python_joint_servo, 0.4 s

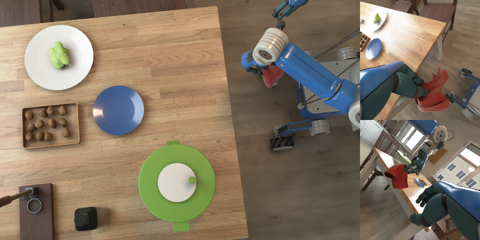R joints -25 26 -25 123 10 -31 3, 389 -126 882, 34 16 -93, 84 40 37, 31, tips 15 24 124, 21 69 125, 4 70 125. L joints 29 12 -32 86 24 -98 25, 492 54 886, -51 14 -85, -82 22 53, 0, tips 15 -38 126, 22 -53 126, 3 -53 127. Torso joints 750. Base. Camera 808 470 2160, -2 -21 -98, -99 11 0
right.servo_j([-0.433, 0.456, -0.433, 2.154, 0.178, -0.537, 0.044])
right.gripper.move(0.031)
right.move_thumb(0.015, 0.024, 0.124)
right.move_index(0.021, 0.069, 0.125)
right.move_middle(0.004, 0.070, 0.125)
left.servo_j([0.505, 0.206, -0.562, 1.500, 0.413, -1.711, 0.428])
left.gripper.move(0.000)
left.move_thumb(0.015, -0.038, 0.126)
left.move_index(0.022, -0.053, 0.126)
left.move_middle(0.003, -0.053, 0.127)
torso.move(0.750)
base.move(0.000, 0.000, 0.000)

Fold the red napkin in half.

right.servo_j([-0.412, 0.454, -0.433, 2.137, 0.186, -0.546, 0.046])
left.servo_j([0.520, 0.200, -0.558, 1.462, 0.418, -1.697, 0.418])
left.move_thumb(0.018, -0.073, 0.110)
left.move_index(0.018, -0.029, 0.115)
left.move_middle(0.005, -0.041, 0.120)
base.move(0.031, 0.000, 0.000)
